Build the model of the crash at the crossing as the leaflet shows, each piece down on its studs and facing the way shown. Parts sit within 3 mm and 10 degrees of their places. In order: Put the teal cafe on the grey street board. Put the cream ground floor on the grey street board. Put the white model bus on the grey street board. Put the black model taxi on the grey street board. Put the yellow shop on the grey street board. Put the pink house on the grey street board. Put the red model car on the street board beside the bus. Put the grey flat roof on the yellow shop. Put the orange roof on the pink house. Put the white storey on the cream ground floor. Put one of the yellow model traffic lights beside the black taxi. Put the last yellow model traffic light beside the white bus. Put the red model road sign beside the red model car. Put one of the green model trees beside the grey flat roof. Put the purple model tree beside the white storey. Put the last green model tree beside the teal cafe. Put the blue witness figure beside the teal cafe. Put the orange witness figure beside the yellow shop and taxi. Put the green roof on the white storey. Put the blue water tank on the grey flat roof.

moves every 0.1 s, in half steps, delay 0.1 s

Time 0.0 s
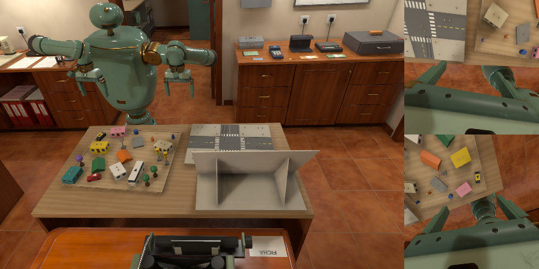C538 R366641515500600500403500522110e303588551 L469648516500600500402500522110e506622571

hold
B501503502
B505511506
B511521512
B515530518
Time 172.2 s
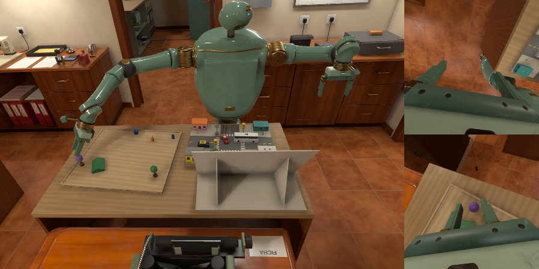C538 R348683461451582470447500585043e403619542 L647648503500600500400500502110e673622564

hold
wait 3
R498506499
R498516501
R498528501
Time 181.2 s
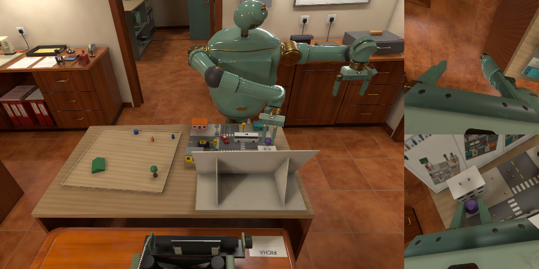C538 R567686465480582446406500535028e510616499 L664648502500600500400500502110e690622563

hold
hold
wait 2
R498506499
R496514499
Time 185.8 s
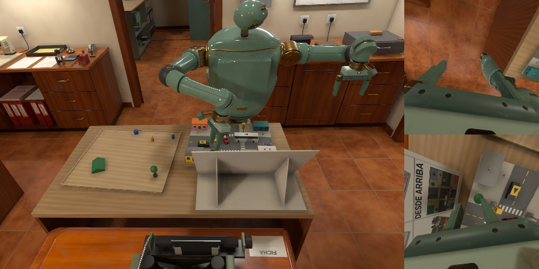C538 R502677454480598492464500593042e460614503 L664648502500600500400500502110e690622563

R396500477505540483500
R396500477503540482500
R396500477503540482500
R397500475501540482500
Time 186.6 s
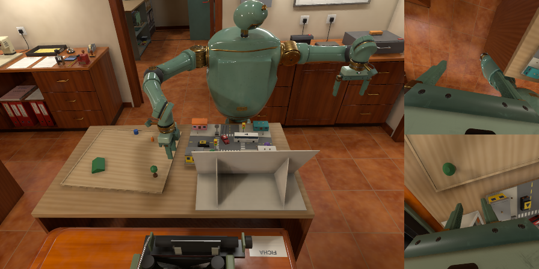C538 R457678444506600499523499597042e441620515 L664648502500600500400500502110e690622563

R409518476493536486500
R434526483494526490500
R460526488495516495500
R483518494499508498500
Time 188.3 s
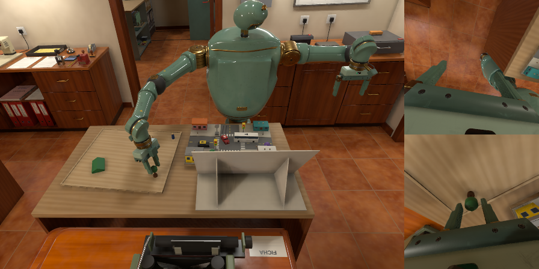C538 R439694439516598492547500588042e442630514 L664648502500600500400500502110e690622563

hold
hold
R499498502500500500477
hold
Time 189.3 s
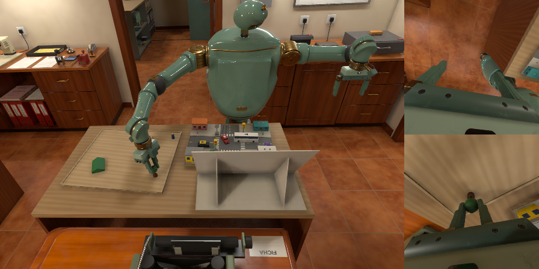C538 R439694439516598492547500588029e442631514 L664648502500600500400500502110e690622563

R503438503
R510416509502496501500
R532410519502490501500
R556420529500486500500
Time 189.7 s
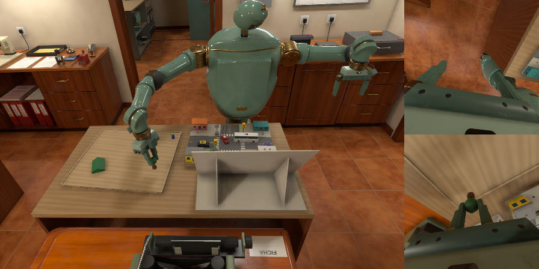C538 R441680440515598492546500589029e440625516 L664648502500600500400500502110e690622563

R579444539500480500500
R591464546502476501500
R599482550502474499500
R600492551501474498500
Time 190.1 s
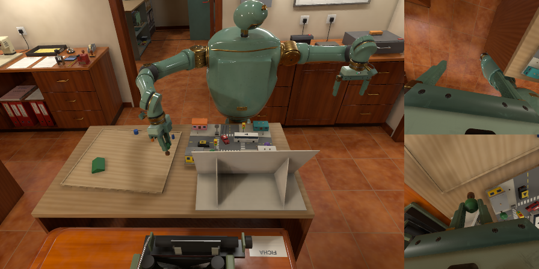C538 R458669448516599494532501595029e434619521 L664648502500600500400500502110e690622563

R600498551501474498500
R602498551501474498500
R602500551502472499500
R602500551502472499500
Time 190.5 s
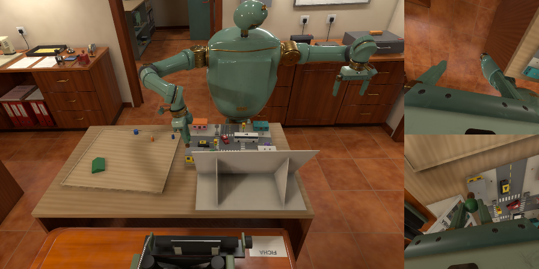C538 R480669458517599497513501599029e433619522 L664648502500600500400500502110e690622563

R600500551501474498500
R600500551500474500500
R600500551500474500500e538510466
R601500549501474498500
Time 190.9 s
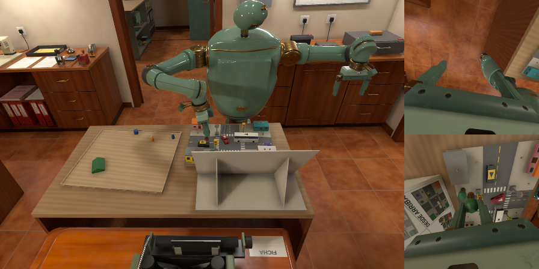C538 R501669468516599501494500600029e438619517 L664648502500600500400500502110e690622563

R601500549501474498500
R599500550502474499500
R600500551501474498500
R599500550501474498500
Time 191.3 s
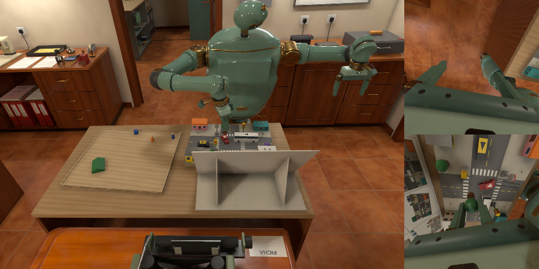C538 R523669478516599505475500597029e448620509 L664648502500600500400500502110e690622563

R599498548500474500500
R599498550500474500500
R599500550501474498500
R597506548501474498500
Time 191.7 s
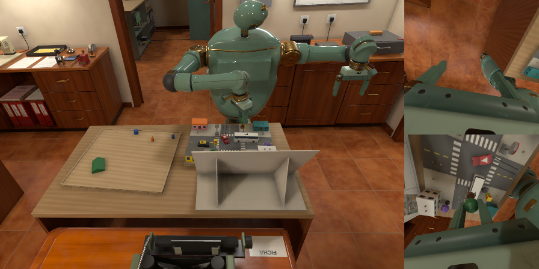C538 R544669489515599508457500590029e464620501 L664648502500600500400500502110e690622563

R595516547501474498500
R591528546500476500500e588524488
R579550539499480498500
R561568528499484498500
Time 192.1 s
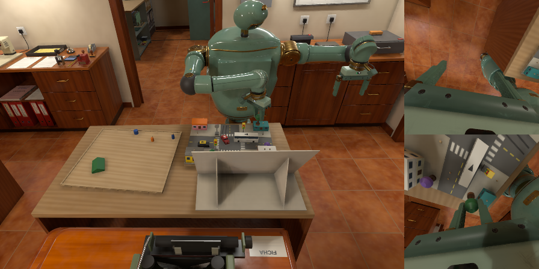C538 R565674498513599511441499580029e483622497 L664648502500600500400500502110e690621563

R535566517
R514554508
R502530501501500498500
R498512499
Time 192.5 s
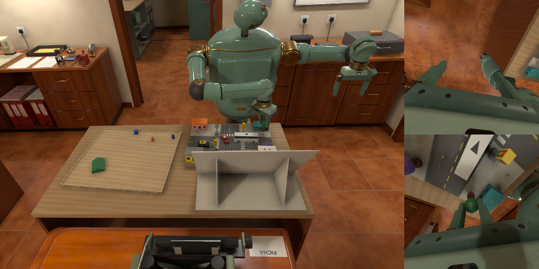C538 R571687502513598511436500577029e492630497 L664648502500600500400500502110e690621563

hold
hold
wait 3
R501506502
R503512503
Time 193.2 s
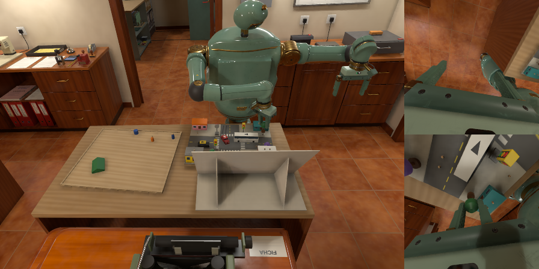C538 R571687501514598511436500577029e492632497 L664648502500600500400500502110e690621563

R503512503
R500508500
R500506500
R500508500
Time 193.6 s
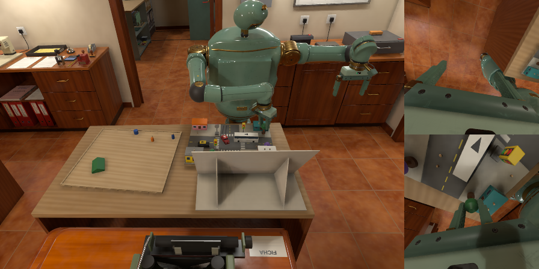C538 R572690502514598511436500577029e492633498 L664648502500600500400500502110e690621563

R499510502
R499514502
hold
R498516499
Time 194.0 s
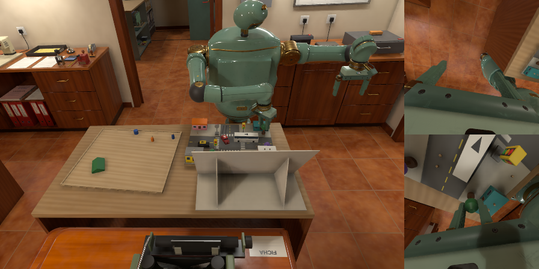C538 R572690502514598511436500577029e492633498 L664648503500600500400500502110e690621563

hold
R498516499499500502500
hold
hold
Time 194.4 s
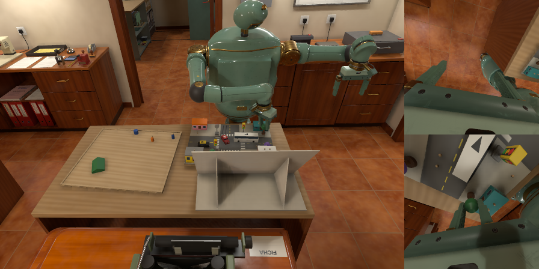C538 R572690502514598511436500577029e492633498 L664648503500600500400500502110e690622563

R498514499
R498510499
R498508499
hold
R499506498
R496506499
R496506501
hold
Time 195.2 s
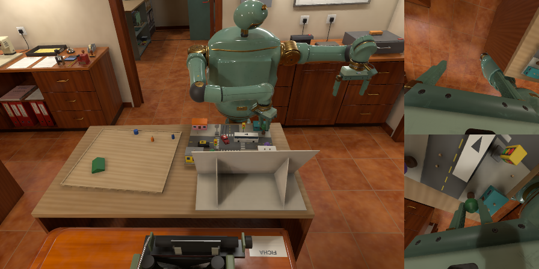C538 R572690502514598511436500577029e493633498 L664648503500600500400500502110e690621563

R498506501
R497506503
R499506504
R501504502
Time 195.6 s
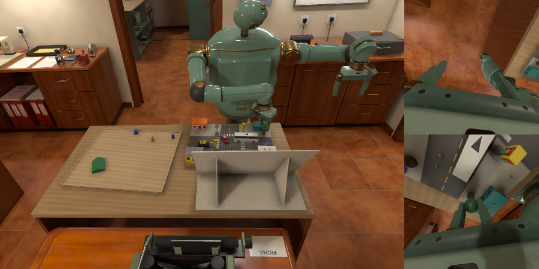C538 R572690502513598511436500577029e492633498 L664648502500600500400500502110e690621563

R500504500
hold
R500504500
R500502500
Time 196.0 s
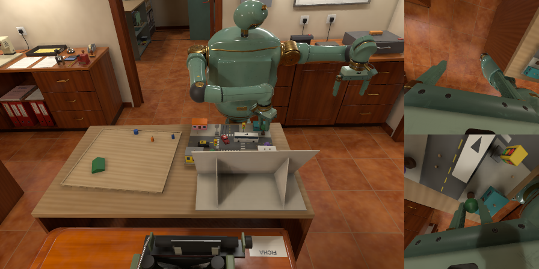C538 R572691502513599511436500577029e493633498 L664648502500600500400500502110e690621563

R500504500
R500506500
R500506500
R500506500498500499500
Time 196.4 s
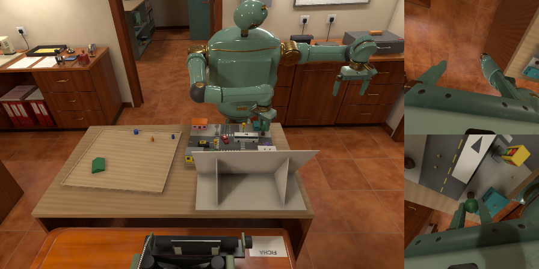C538 R572692502513599511436500577029e493634498 L664648502500600500400500502110e690621563

R500508500
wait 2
R500506500
R499506502
hold
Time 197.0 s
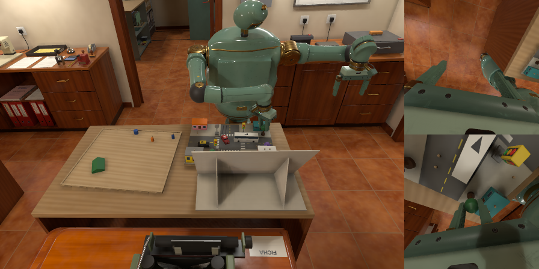C538 R572692502513599511436500577029e493634498 L664648503500600500400500502110e690621563

R500500500
hold
hold
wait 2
R500500500500500500514
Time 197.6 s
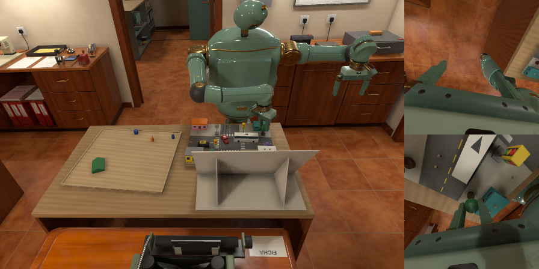C538 R572692502513599511436500577029e493634498 L664648502500600500400500502110e690621563

hold
hold
hold
R499492502
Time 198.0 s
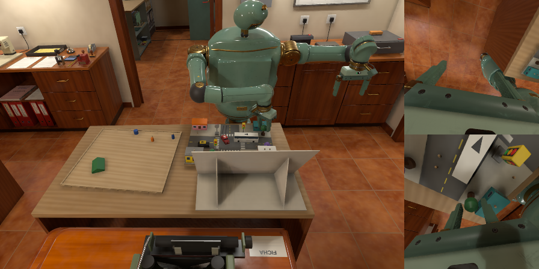C538 R572692502513599511436500577043e493634498 L664648502500600500400500502110e690621563

R499478502
R496462501
R487444501
R468440502502498501500
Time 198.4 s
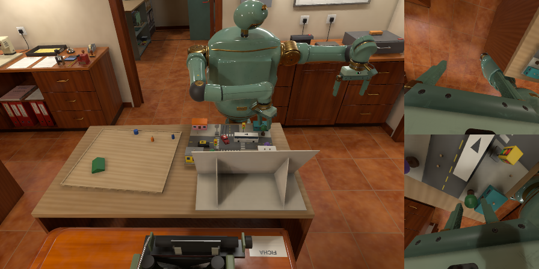C538 R572688502513599510436500577043e492631497 L664648502500600500400500502110e690621563

R438452500502498499500
R411472502503498497500
R394488501503496497500
R390498502502496499486e392504526
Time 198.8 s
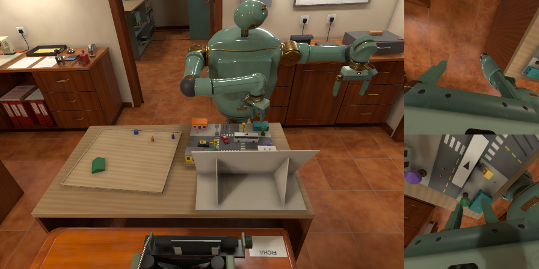C538 R560678502515598512435501576043e480625498 L664648502500600500400500502110e690622563

R389500504502496499500
R387502504504496499500
R387502504504496499500
R387502504504496499500
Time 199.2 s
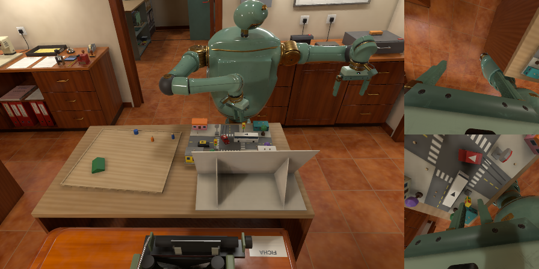C538 R536677503516598514433501574029e456625505 L664648502500600500400500502110e690622563

R389500504504496499500
R390500502504496499500
R388502502502496499500
R387502504502496499500
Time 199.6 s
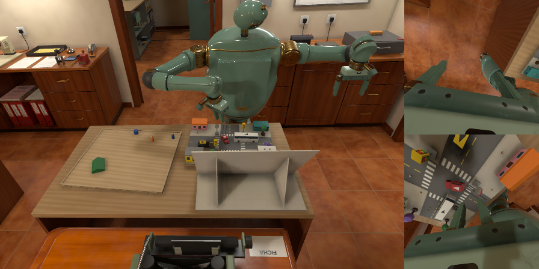C538 R513677504518597516431501573029e435623520 L664648502500600500400500502110e690622563

R389500504504496499500
R388500502
R388502502504496499500
R388504502
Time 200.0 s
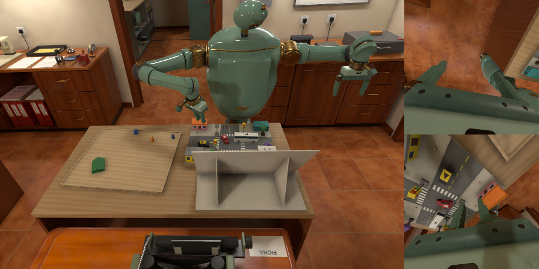C538 R489677504520596519430501571029e422622539 L664648502500600500400500502110e690622563

R390510502504496499500
R394522503
R398536502504496499500
R417546503
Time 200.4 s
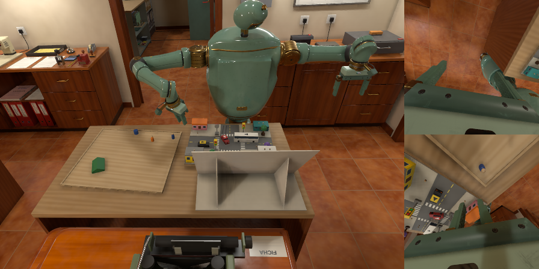C538 R466679505521595521428501569029e416621554 L664648502500600500400500502110e690622563

R450550501
R477540500
R492522500
hold
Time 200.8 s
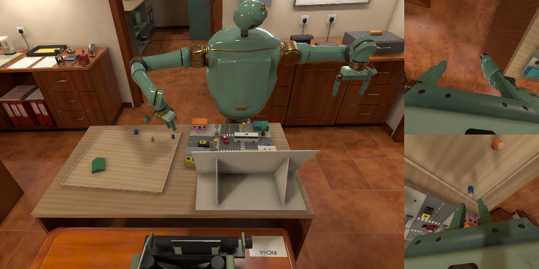C538 R454689506522595523427500568029e415623558 L664648502500600500400500502110e690622563

hold
hold
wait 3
R501508502
R501516504
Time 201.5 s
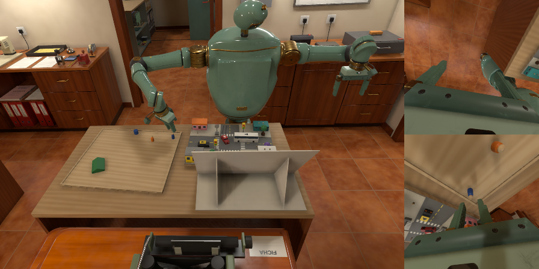C538 R454690506521595523427500568029e415623558 L664648502500600500400500502110e690621563

R501530504
R501538502
R500540500
R500536500
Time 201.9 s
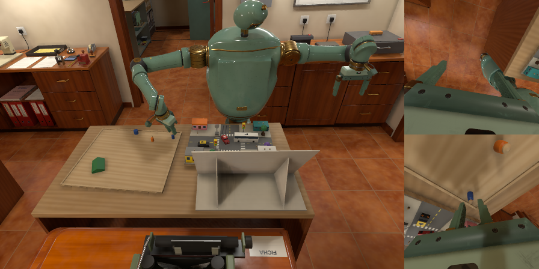C538 R454695506521595523427500568029e415624557 L664648502500600500400500502110e690621563

R500526500
R500514500
R499506502
hold
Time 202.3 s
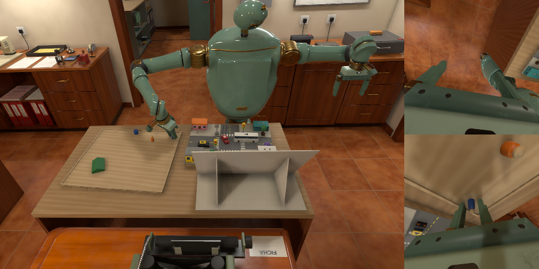C538 R454701506521595523427500568029e415626556 L664648502500600500400500502110e690621563

hold
R500498500500500500472
hold
hold
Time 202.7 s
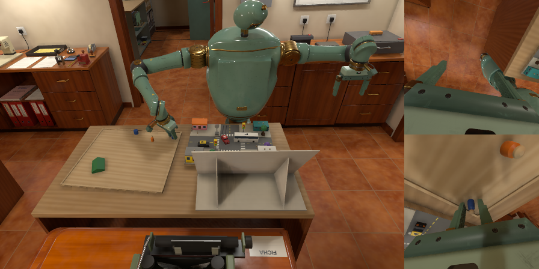C538 R454702506521595523427500568023e415626556 L664648502500600500400500502110e690621563

hold
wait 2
R500486500
R502468501
R505442503
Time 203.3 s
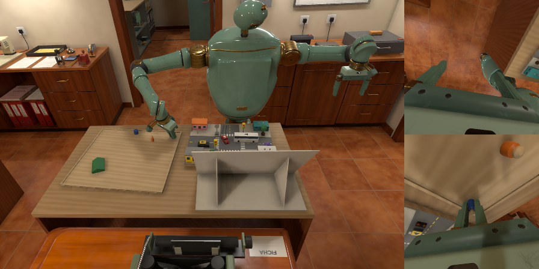C538 R454701506521595523427500568015e415626556 L664648502500600500400500502110e690621563

R515424504
R539420508500498500500
R565430511
R585450514500496500500
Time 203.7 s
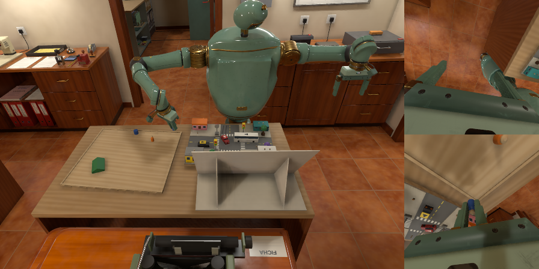C538 R458686507521595522427500568015e415623558 L664648502500600500400500502110e690621563

R595468514501496498500e514490452
R602482514501496498500
R606490515501496498500
R607496517501496498500
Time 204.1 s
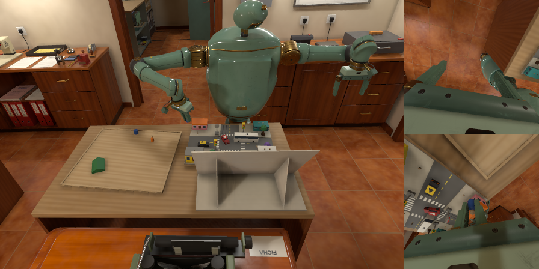C538 R478678509520595523425500566015e417621548 L664648502500600500400500502110e690621563

R607498517501496498500
R608500516501496498500
R606500515501496498500
R608500516499496498500
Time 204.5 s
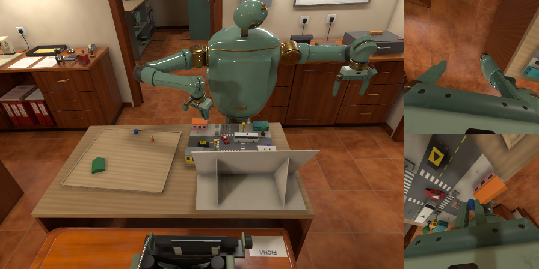C538 R501678512519595524423499563015e426623531 L664648502500600500400500502110e690621563

R608500516499496498500
R608502516501496498500
R606506515501496496500
R606514515501496496500
